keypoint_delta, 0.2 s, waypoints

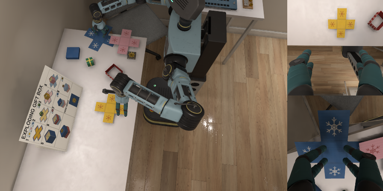R -278 1282 991, 0 100 0, 91 0 -41, 40, tips 19 -28 131, 19 28 131, -19 28 131, -19 -28 131. L -76 1021 369, 0 100 0, 12 0 99, 112, tips 19 66 131, 19 -66 131, -19 -66 131, -19 66 131. Base. Camera 2118, 2 93 37, 100 -2 0

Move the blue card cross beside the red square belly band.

R500500502496500502504500498t500497500i500503500m500503500r500497500 L500500499500501501500501501 B500500500
